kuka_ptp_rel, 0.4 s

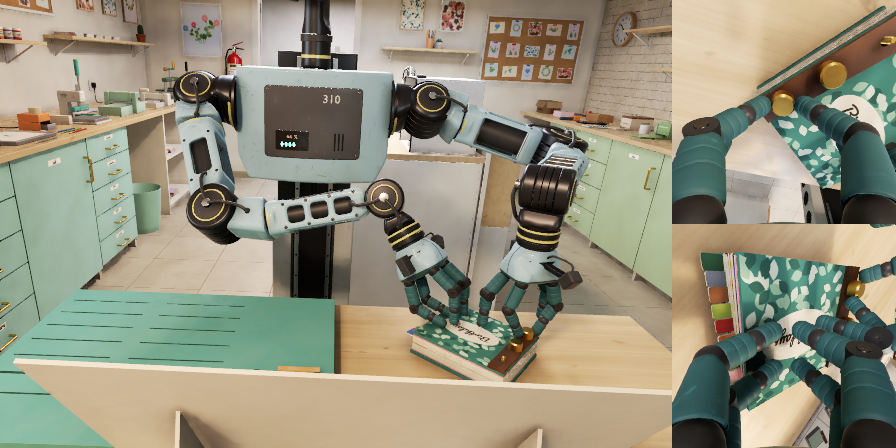R joints 44 -10 -76 87 21 -71 33, 395 248 53, 39 51 -77, 47 61 64, 7, tips 19 -9 129, 19 14 131, -19 14 131, -19 -9 129. L joints 35 73 -41 111 -105 91 -43, 418 355 60, 0 0 -100, 26 -97 0, 18, tips 19 16 132, 19 -18 132, -19 -56 131, -19 56 131. Torso joints 684. Base. Camera 1062 40 441, -94 2 -33, 0 100 4

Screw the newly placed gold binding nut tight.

R: GRIP(12.5)
L: PTP_REL {A1 1.10, A2 1.07, A3 -1.15, A4 -1.60, A5 0.92, A6 -0.91, A7 -37.56}
L: GRIP(1.2)
L: SET_thumb({thumb_x -0.9, thumb_y -0.7, thumb_z -0.5})
L: SET_index({index_x 0.0, index_y 5.4, index_z -1.8})
